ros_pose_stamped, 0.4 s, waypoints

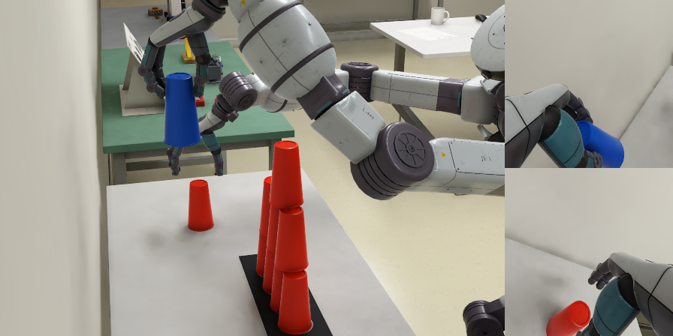R 959 -174 178, 1 0 -100, 100 -3 1, 102, tips 22 -3 153, 30 119 155, 6 119 154. L 909 301 558, 0 0 -100, -99 14 0, 51, tips 21 -20 153, 30 -91 154, 6 -91 154. Base. Camera 657 1653 964, 7 -92 -39, -100 -7 -2
right_pose: {position: {x: 0.9595, y: -0.1743, z: 0.1778}, orientation: {x: 0.718, y: 0.696, z: 0.003, w: 0.001}}
right_gripper: {position: 0.1017}
right_thumb: {thumb_x: 0.0218, thumb_y: -0.0030, thumb_z: 0.1533}
right_index: {index_x: 0.0297, index_y: 0.1190, index_z: 0.1549}
right_middle: {middle_x: 0.0059, middle_y: 0.1192, middle_z: 0.1544}
left_pose: {position: {x: 0.9087, y: 0.3012, z: 0.5578}, orientation: {x: 0.656, y: -0.754, z: 0.000, w: 0.001}}
left_gripper: {position: 0.0506}
left_thumb: {thumb_x: 0.0210, thumb_y: -0.0203, thumb_z: 0.1534}
left_index: {index_x: 0.0298, index_y: -0.0914, index_z: 0.1544}
left_middle: {middle_x: 0.0058, middle_y: -0.0912, middle_z: 0.1543}
base: {forward: 0.0000, left: 0.0000, turn_left: 0.000}

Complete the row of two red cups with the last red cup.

right_pose: {position: {x: 0.9595, y: -0.1743, z: 0.1658}, orientation: {x: 0.718, y: 0.696, z: 0.004, w: 0.003}}
right_gripper: {position: 0.0982}
right_thumb: {thumb_x: 0.0218, thumb_y: 0.0005, thumb_z: 0.1533}
right_index: {index_x: 0.0297, index_y: 0.1171, index_z: 0.1549}
right_middle: {middle_x: 0.0059, middle_y: 0.1157, middle_z: 0.1544}
left_pose: {position: {x: 0.9082, y: 0.3017, z: 0.5580}, orientation: {x: 0.657, y: -0.754, z: 0.002, w: 0.002}}
left_gripper: {position: 0.0365}
left_thumb: {thumb_x: 0.0214, thumb_y: -0.0261, thumb_z: 0.1530}
left_index: {index_x: 0.0297, index_y: -0.0894, index_z: 0.1541}
left_middle: {middle_x: 0.0058, middle_y: -0.0886, middle_z: 0.1536}
base: {forward: 0.0001, left: -0.0002, turn_left: 0.000}
